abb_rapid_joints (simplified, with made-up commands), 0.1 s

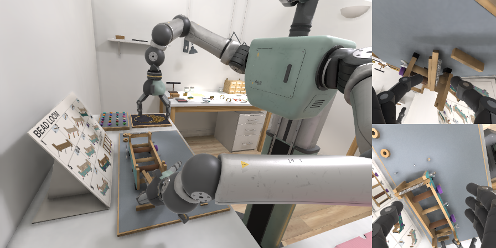R joints 121 42 -122 110 -73 18 -2, 508 -244 203, 0 0 -100, -91 41 0, 99, tips 0 -59 145, 23 58 147, 0 58 147, -23 58 147. L joints 61 36 -73 76 -55 22 -36, 585 45 65, -2 -79 -61, 94 19 -28, 43, tips 0 36 145, 23 -101 130, 0 -25 147, -23 -103 129. Torso joints 757. Camera 720 466 456, -43 -82 -37, -90 43 9
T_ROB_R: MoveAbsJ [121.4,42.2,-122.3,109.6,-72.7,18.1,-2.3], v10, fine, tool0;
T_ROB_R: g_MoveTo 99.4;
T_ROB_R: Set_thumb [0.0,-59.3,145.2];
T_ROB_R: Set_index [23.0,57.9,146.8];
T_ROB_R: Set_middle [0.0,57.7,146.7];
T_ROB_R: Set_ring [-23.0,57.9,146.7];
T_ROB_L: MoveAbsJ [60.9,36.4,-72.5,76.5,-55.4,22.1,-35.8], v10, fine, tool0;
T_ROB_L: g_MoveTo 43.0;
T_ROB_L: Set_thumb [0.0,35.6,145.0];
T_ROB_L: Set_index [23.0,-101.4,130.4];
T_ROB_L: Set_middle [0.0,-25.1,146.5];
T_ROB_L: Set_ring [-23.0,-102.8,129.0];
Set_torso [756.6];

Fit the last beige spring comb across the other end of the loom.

T_ROB_R: g_MoveTo 100.4;
T_ROB_R: Set_thumb [0.0,-59.3,145.0];
T_ROB_R: Set_index [23.0,58.2,146.7];
T_ROB_R: Set_middle [0.0,57.7,146.5];
T_ROB_R: Set_ring [-23.0,57.5,146.6];
T_ROB_L: MoveAbsJ [60.5,35.6,-72.7,76.1,-54.8,21.5,-35.8], v50, fine, tool0;
T_ROB_L: g_MoveTo 36.3;
T_ROB_L: Set_thumb [0.0,30.4,144.4];
T_ROB_L: Set_index [23.0,-103.0,128.8];
T_ROB_L: Set_middle [0.0,-20.1,145.5];
T_ROB_L: Set_ring [-23.0,-101.8,129.7];
